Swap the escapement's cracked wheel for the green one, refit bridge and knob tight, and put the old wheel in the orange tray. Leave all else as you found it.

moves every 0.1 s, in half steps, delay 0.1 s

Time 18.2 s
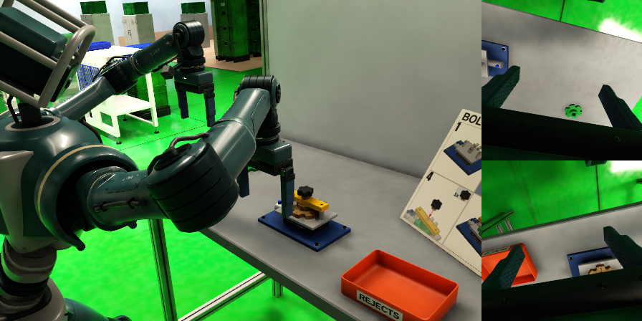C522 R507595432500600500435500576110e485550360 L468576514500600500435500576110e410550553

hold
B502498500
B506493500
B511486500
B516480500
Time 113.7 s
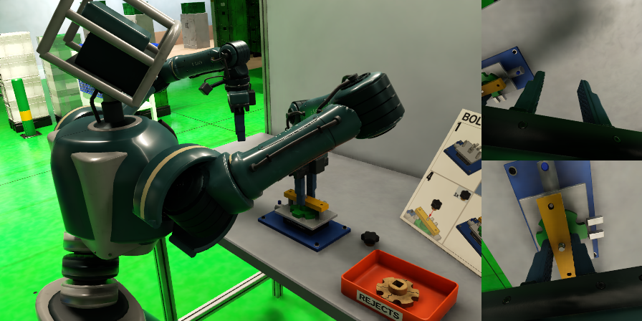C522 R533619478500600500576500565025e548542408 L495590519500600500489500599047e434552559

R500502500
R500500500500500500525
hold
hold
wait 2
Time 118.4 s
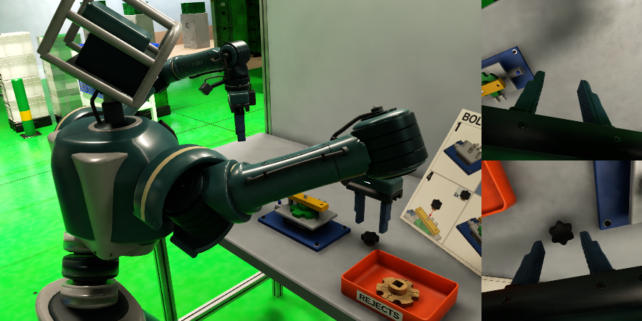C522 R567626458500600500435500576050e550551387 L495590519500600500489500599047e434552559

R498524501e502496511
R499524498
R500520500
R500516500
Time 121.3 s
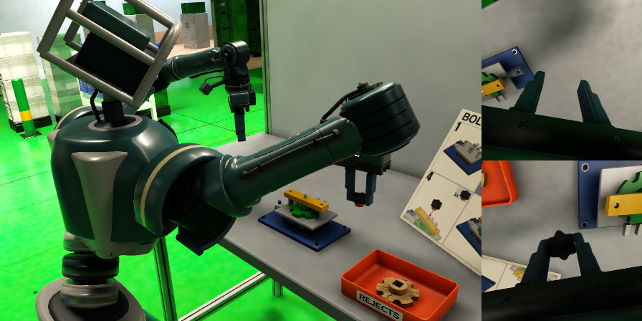C522 R560611461500600500423500564034e546542388 L495590519500600500489500599047e434552559

R461488524500474500500
R457488526500472500500
R457488529501470502500e500496522
R455492530501470502500
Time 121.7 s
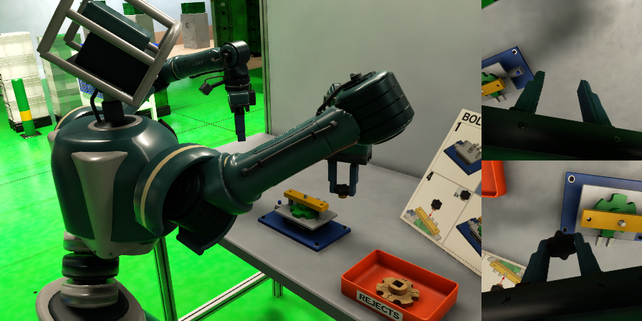C522 R552608466501600500413500550034e545539392 L495590519500600500489500599047e434552559

R457496529500472500500
R458500528500472500500
R458504528500472500500
R458506528500474500500
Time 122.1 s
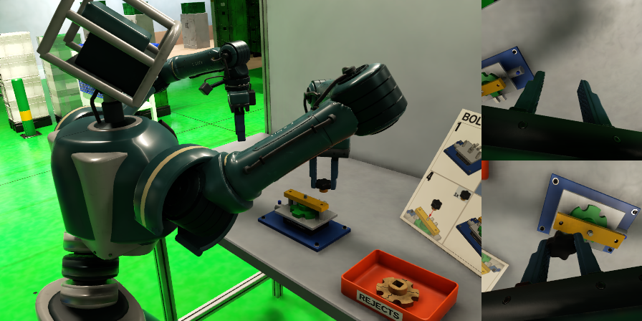C522 R542607473500600500404500527034e545537398 L495590519500600500489500599047e434552559

R460506526500474500500
R470506520501478502500
R480506513501486502500
R489510505500494500500
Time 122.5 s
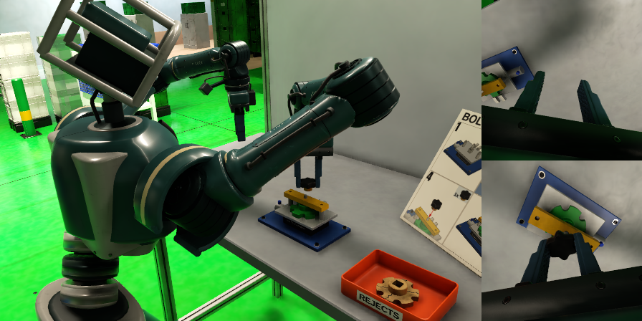C522 R534609478500600501400500509034e545536405 L495590519500600500489500599047e434552559

R497512502
R500510500
R500508500500500500500
R500506500
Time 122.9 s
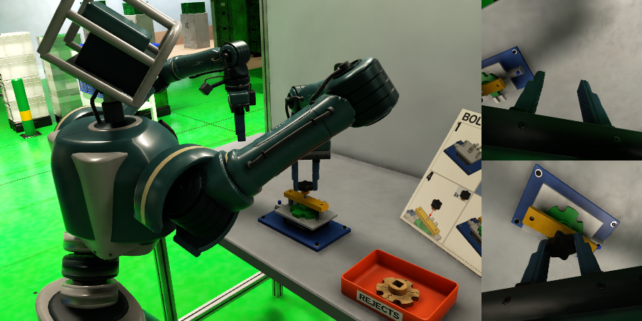C522 R533611478500600501400500508034e545537407 L495590519500600500489500599047e434552559

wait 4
R501500502
R500502500
R500504500
R500506500
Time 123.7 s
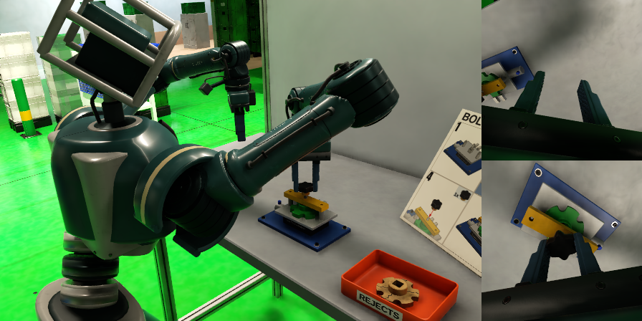C522 R533612478500600500400500507034e545537407 L495590519500600500489500599047e434552559

R500506500
R500504500
R500504500
hold
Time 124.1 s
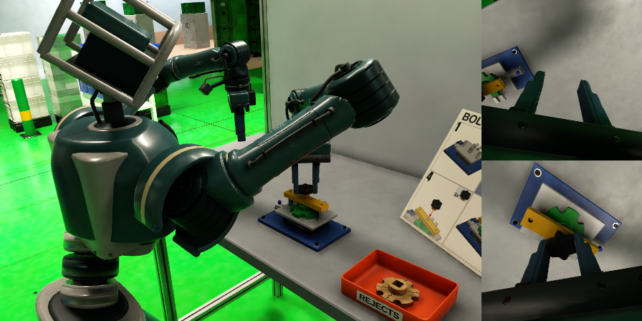C522 R533613478500600500400500508034e545537407 L495590519500600500489500599047e434552559

hold
R500502500500532500500e500498500
R500502500500566500500
R500502500500578500500e500500500
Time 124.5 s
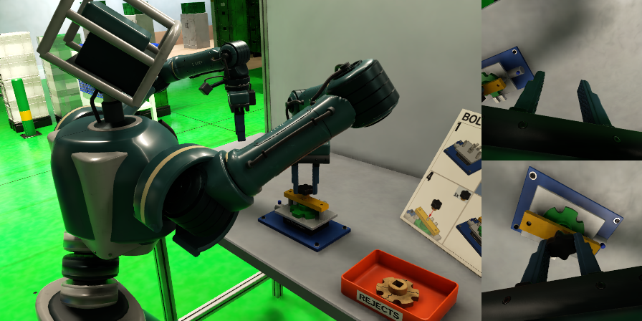C522 R533613478500600501401500517034e545537407 L495590519500600500489500599047e434552559

R500502500500578500500e504506499
R500502500500578500500
R500502500500578500500e492490503
R500502500500578500500e500504500
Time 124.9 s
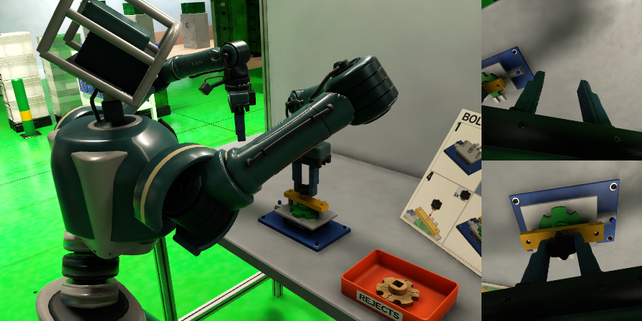C522 R533613478500600501428500569034e545536407 L495590519500600500489500599047e434552559

R500502500500578500500
R500504500500578500500e499498503
R500504500500580500500e504506499
R500504500500578500500
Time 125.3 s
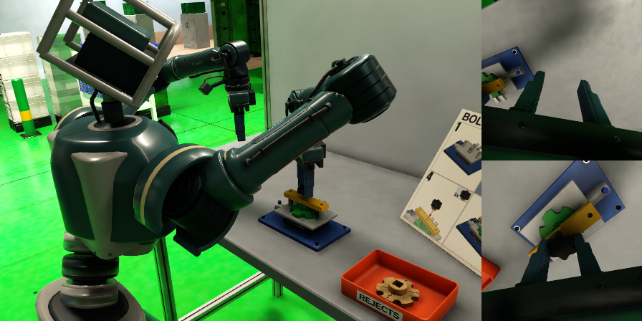C522 R533613478500600500479500598034e544536407 L495590519500600500489500599047e434552559

R500504500500578500500e495492503
R500502500500578500500e497496502
R500502500500578500500e498498501
R500502500500578500500e498500501
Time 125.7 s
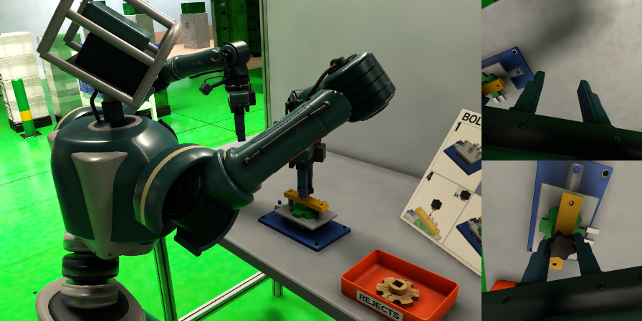C522 R533613478500600500545500589034e544535408 L495590519500600500489500599047e434552559

R500502500500578500500e501500502
R500502500500578500500e501502502
R500502500500578500500e501502502
R500502500500580500500e501502502
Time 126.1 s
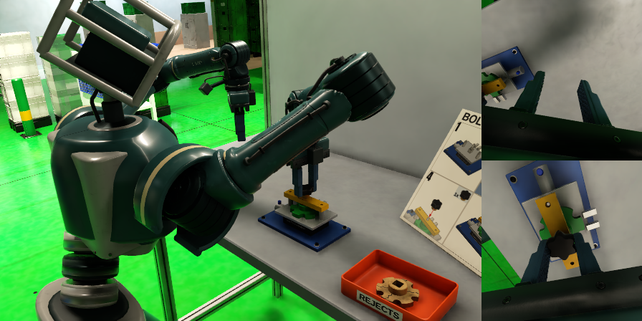C522 R533613478500600500587500549034e544535408 L495590519500600500489500599047e434552559

R500502500500578500500e500500500
R500502500500578500500e498500501
R500502500500578500500e500498500
R499502498500578500500e500498500
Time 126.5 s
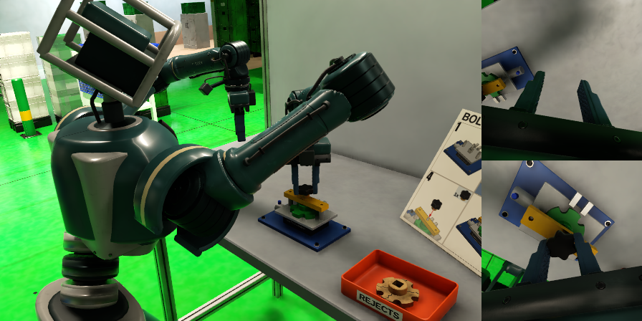C522 R533613478500600500600500491034e544535408 L495590519500600500489500599047e434552559

R501502497500578500500e500500500
R500502500500578500500e500502500
R500502500500578500500e500502500
R500502500500580500500e500502500
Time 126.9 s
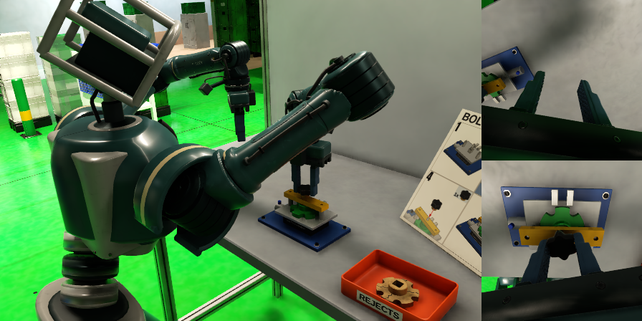C522 R533613478500600500578500437034e544535408 L495590519500600500489500599047e434552559

R500502500500580500500e500500500
R500502500500578500500e502500499
R502502499500578500500e502500499
R502502499500578500500e500500500
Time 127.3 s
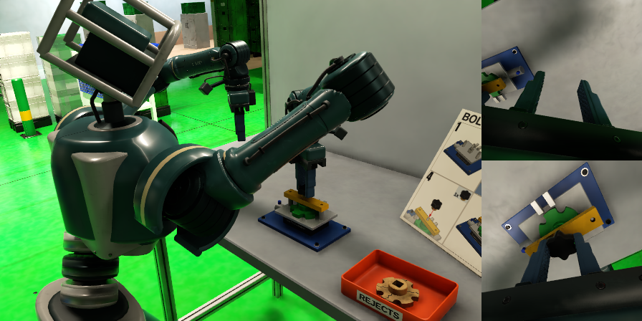C522 R533613478500600500528500404034e544535408 L495590519500600500489500599047e434552559

R500502500500578500500e500500500
R500502500500578500500e502502499
R500502500500578500500e502502499
R500502500500580500500e500500500
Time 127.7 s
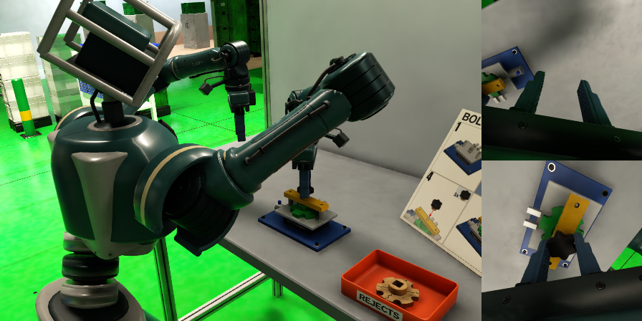C522 R533613478500600500470500405034e544535408 L495590519500600500489500599047e434552559

R500502500500580500500e500500500
R500502500500578500500e500500500
R500502500500572500500e502500499
R500502500500546500500
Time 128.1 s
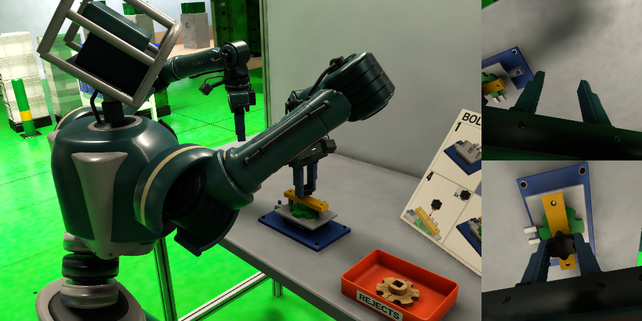C522 R533613478500600500421500438034e544535408 L495590519500600500489500599047e434552559

hold
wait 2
R500500500
R500500500500500500519
hold
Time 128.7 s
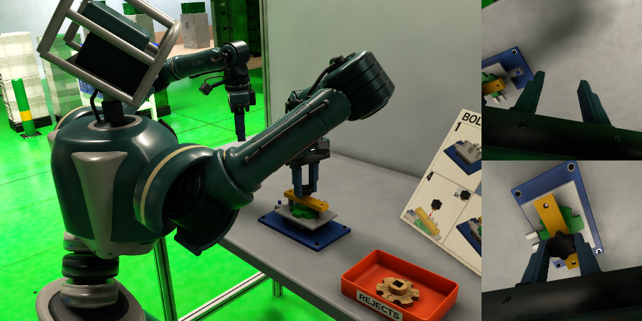C522 R533613478500600500414500449034e544535408 L495590519500600500489500599047e434552559

hold
hold
R500498500500492500500
R501498502500454500500
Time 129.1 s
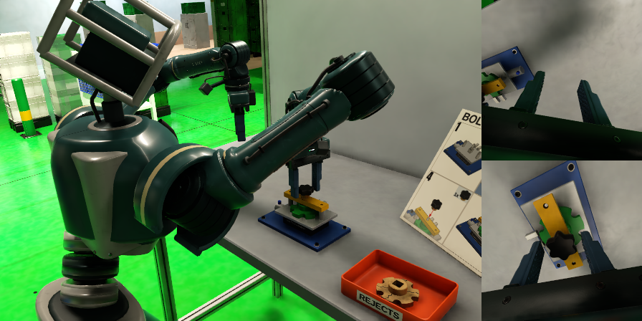C522 R533613478500600500414500449053e544534408 L495590519500600500489500599047e434552559

R501500502500414500500e516524495
R502502499500398500500
R501500497500396500500e514526493
R500500500500394500500
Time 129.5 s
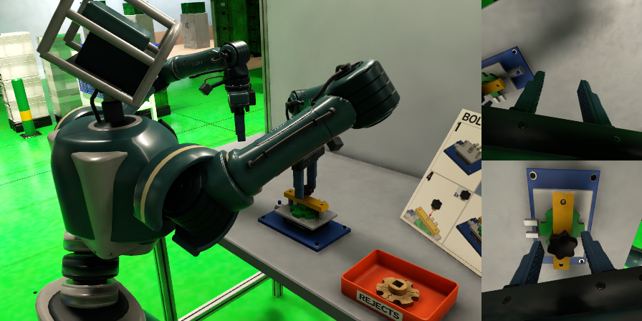C522 R533613478499600500443500418053e546538407 L495590519500600500489500599047e434552559

R500500500500394500500e512522497
R500500500500394500500
R500500500500394500500e511522498
R498500501500394500500
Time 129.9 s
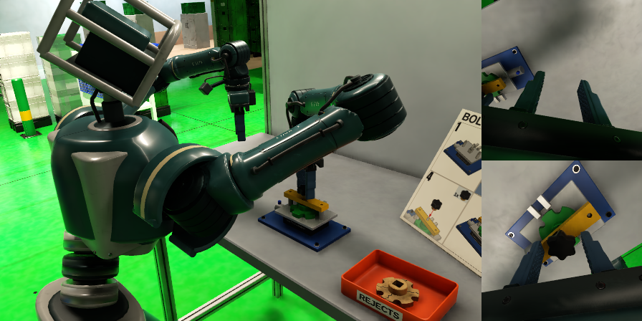C522 R533613478500600500530500405053e548543406 L495590519500600500489500599047e434552559

R500500500500394500500
R500500500500396500500e500500500
R500500500500396500500
R500500500500394500500e497494499
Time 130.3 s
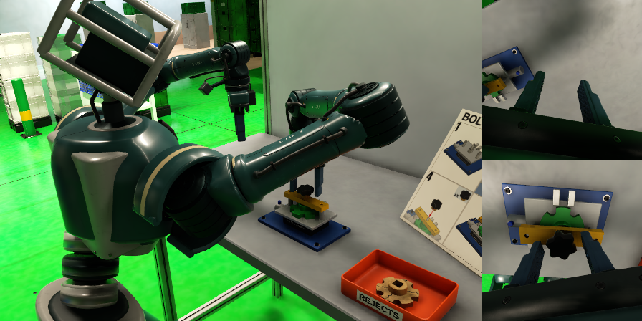C522 R533613478500600499590500455053e550545406 L495590519500600500489500599047e434552559

R500500500500394500500
R500500500500394500500
R500500500500394500500e500498500
R500500500500396500500
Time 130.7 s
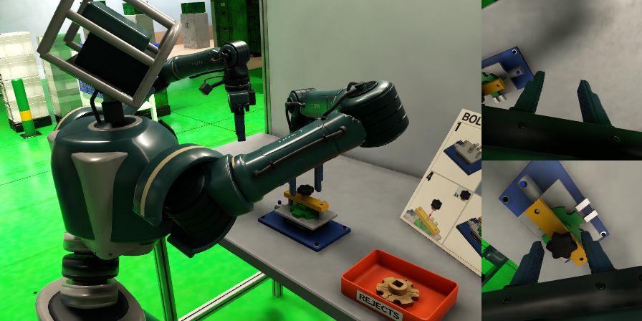C522 R533613478501600500597499524053e550546406 L495590519500600500489500599047e434552559

R500500500500394500500
R500502500498394501500e500500500
R500500500498396501500
R500498500500394500500e497498499
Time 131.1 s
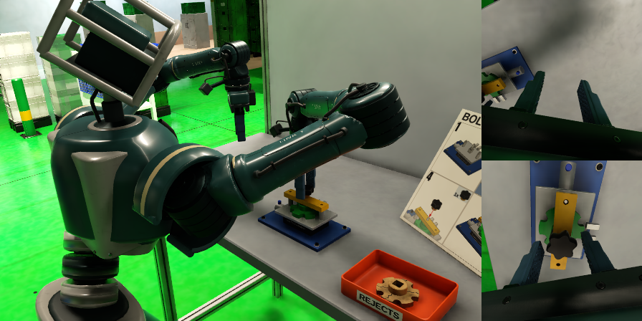C522 R533613478501600500541500591053e550545406 L495590519500600500489500599047e434552559

R500500500500394500500
R499500498500394500500
R499500498500394500500e500498500
R500500500500394500500
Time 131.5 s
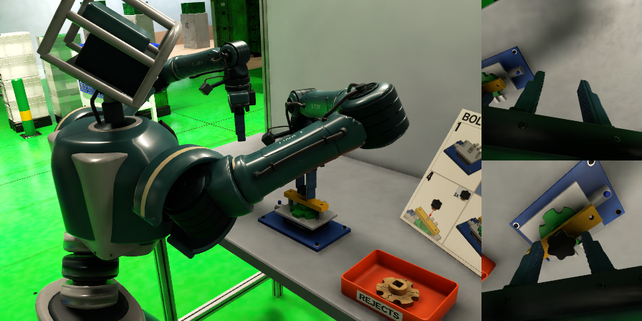C522 R533613478501600500463500593053e550546406 L495590519500600500489500599047e434552559

R500500500500402500500
R500500500500440500500
R500500500500480500500
R500500500500496500500
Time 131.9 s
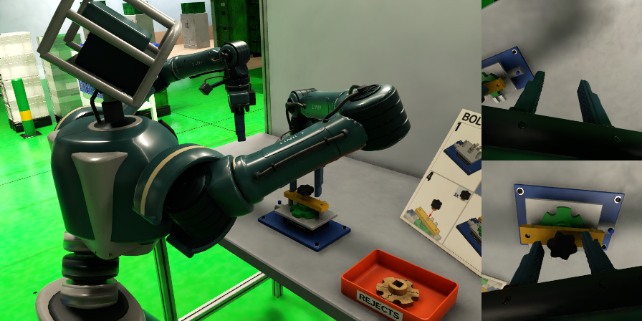C522 R533613478500600501414500550053e550547406 L495590519500600500489500599047e434552559

hold
hold
R500500500500502500460
R500500500500500500460
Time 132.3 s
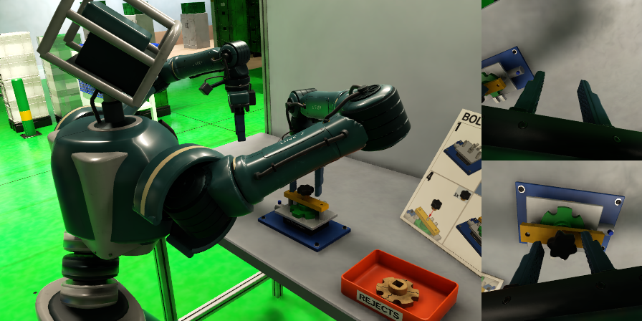C522 R533613478500600501413500549053e550547406 L495590519500600500489500599047e434552559

R500500500500500500460
R500500500500500500460
R500500500
hold
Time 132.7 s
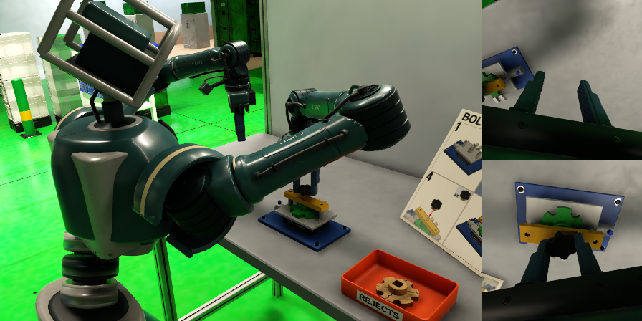C522 R533613478500600501413500549034e550547406 L495590519500600500489500599047e434552559

R500500500500502500500
R500502500500516500500
R500502500500534500500
R500502500500558500500
R500502500500578500500
